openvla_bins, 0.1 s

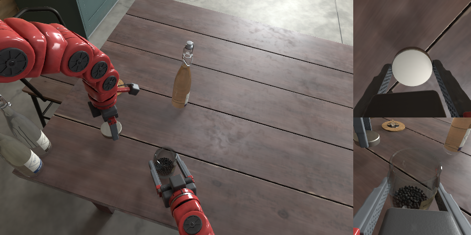R -35 127 668, -34 -48 81, 94 -23 25, 65. L -204 31 723, -11 56 82, -49 -75 44, 63. Camera 713, 9 -54 -84

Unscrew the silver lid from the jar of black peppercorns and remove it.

128 131 132 128 128 128 177 127 131 133 128 128 128 171
